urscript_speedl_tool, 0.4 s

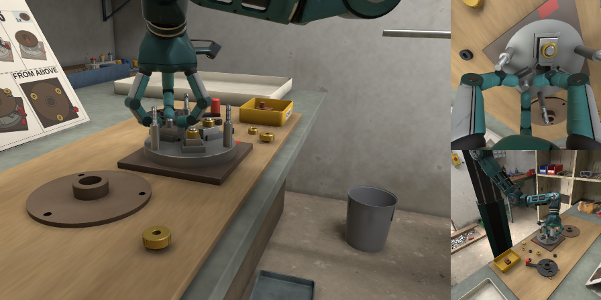R -89 173 600, 0 100 0, 16 0 -99, 28, tips 0 -22 136, 19 11 136, -20 11 136. Base. Camera 237, 1 34 94, 100 -2 0

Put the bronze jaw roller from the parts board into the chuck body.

speedl(in_tool([-0.001, -0.002, -0.101, 0.00, 0.00, 0.00]), a=5)
rq_move(207)
set_thumb([0.000, 0.000, 0.000])
set_index([0.000, 0.000, 0.000])
set_middle([0.000, 0.000, 0.000])
set_base([0.000, 0.000, 0.000])
